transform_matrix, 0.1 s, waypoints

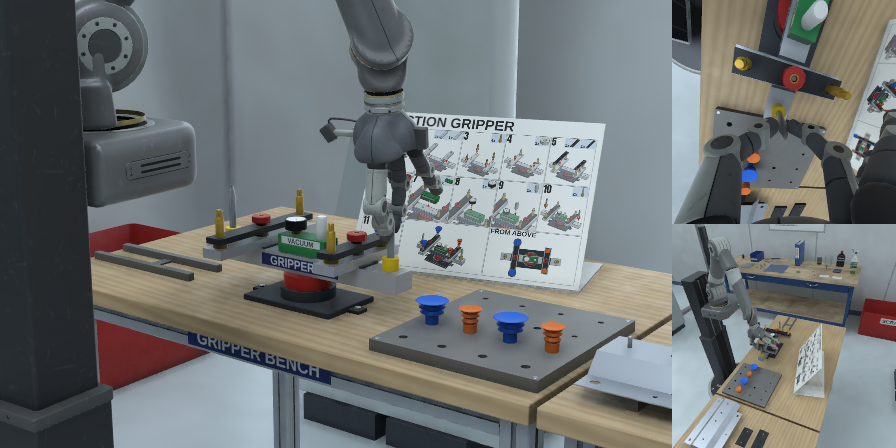R 471 -185 158, 15 3 -99, 97 19 15, 9, tips 0 -19 177, 30 125 157, 0 13 179, -30 124 157. Base. Camera -924 -1084 555, 79 57 -24, 58 -81 -1
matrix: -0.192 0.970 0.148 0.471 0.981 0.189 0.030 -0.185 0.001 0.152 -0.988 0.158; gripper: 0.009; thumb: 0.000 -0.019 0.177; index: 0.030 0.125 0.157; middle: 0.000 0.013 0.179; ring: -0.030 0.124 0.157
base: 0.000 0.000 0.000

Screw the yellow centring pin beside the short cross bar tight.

matrix: -0.093 0.984 0.151 0.471 0.996 0.092 0.015 -0.185 0.001 0.152 -0.988 0.158; gripper: 0.000; thumb: 0.000 -0.009 0.173; index: 0.030 0.120 0.161; middle: 0.000 0.003 0.173; ring: -0.030 0.122 0.159
